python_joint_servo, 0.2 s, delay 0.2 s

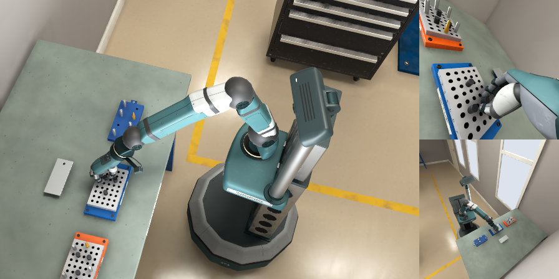R joints -36 20 100 23 0, 527 363 914, 0 0 -100, 81 59 0, 14, tips 15 31 124, 24 59 125, 6 61 126. Torso joints 476. Base. Camera 111 931 2451, 7 -48 -87, -94 -33 10
arm.servo_j([-0.635, 0.349, 1.742, 0.404, 0.001])
arm.gripper.move(0.014)
arm.move_thumb(0.015, 0.031, 0.124)
arm.move_index(0.024, 0.059, 0.125)
arm.move_middle(0.006, 0.061, 0.126)
torso.move(0.476)
base.move(0.000, 0.000, 0.000)

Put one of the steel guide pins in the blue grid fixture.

arm.servo_j([-0.628, 0.331, 1.730, 0.435, -0.001])
arm.gripper.move(0.016)
arm.move_index(0.024, 0.062, 0.125)
arm.move_middle(0.006, 0.062, 0.126)
